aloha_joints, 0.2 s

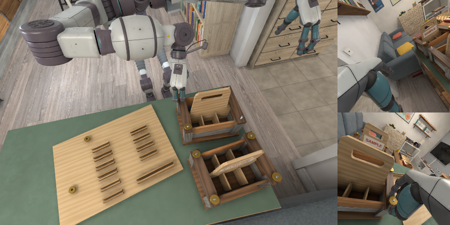R joints 144 25 -103 118 71 -99 124, 669 5 913, 0 0 -100, 84 -54 0, 23, tips 22 36 153, 35 80 154, 8 79 153. L joints 83 72 -13 110 72 -93 24, 679 498 1046, 0 1 -100, -100 -1 0, 119, tips 21 14 152, 30 -130 154, 6 -130 154. Torso joints 281. Camera 1088 -155 1523, -49 11 -86, 34 94 -7
[1.444, 1.253, -0.234, 1.928, 1.248, -1.628, 0.413, 1.00, 0.021, 0.014, 0.152, 0.030, -0.130, 0.154, 0.006, -0.130, 0.154, 2.510, 0.437, -1.789, 2.065, 1.248, -1.736, 2.156, 0.19, 0.022, 0.036, 0.153, 0.035, 0.080, 0.154, 0.008, 0.079, 0.153, 0.281]

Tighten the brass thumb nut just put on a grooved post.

[1.445, 1.252, -0.234, 1.929, 1.248, -1.629, 0.414, 1.00, 0.021, 0.014, 0.152, 0.030, -0.130, 0.154, 0.006, -0.130, 0.154, 2.509, 0.438, -1.789, 2.066, 1.247, -1.735, 2.159, 0.34, 0.022, 0.027, 0.154, 0.034, 0.091, 0.154, 0.008, 0.091, 0.154, 0.281]
